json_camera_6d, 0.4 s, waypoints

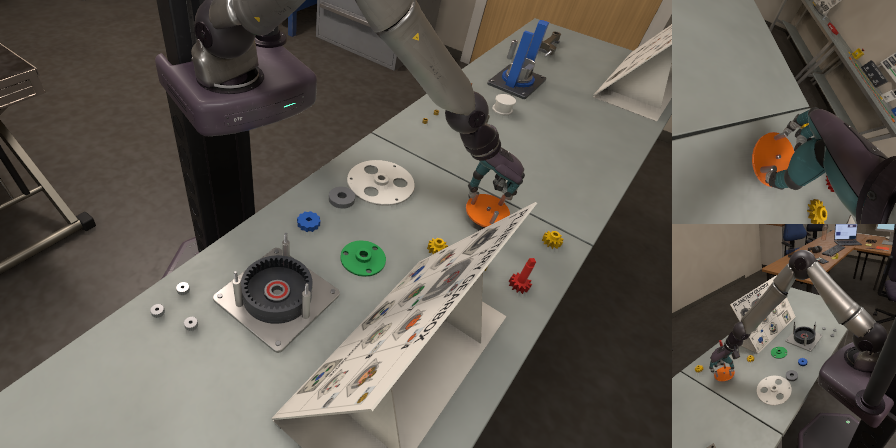R 337 -65 1044, -7 70 71, 100 4 6, 45, tips 15 6 125, 15 87 126, 6 44 65, -9 41 58, -21 41 52. Base. Camera 1518, 7 -70 -71
{"arm": {"position": [0.337, -0.065, 1.044], "rotation": [-0.011, -0.713, 0.701, 0.998, 0.040, 0.057], "gripper": 0.045, "thumb": [0.015, 0.006, 0.125], "index": [0.015, 0.087, 0.126], "middle": [0.006, 0.044, 0.065], "ring": [-0.009, 0.041, 0.058], "little": [-0.021, 0.041, 0.052]}, "base": [0.000, 0.000, 0.000]}

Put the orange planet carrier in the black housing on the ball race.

{"arm": {"position": [0.292, -0.082, 0.966], "rotation": [0.063, -0.684, 0.726, 0.994, 0.108, 0.015], "gripper": 0.031, "thumb": [0.016, 0.022, 0.124], "index": [0.016, 0.071, 0.125], "middle": [0.006, 0.045, 0.063], "ring": [-0.009, 0.041, 0.057], "little": [-0.021, 0.041, 0.052]}, "base": [0.000, 0.000, 0.000]}
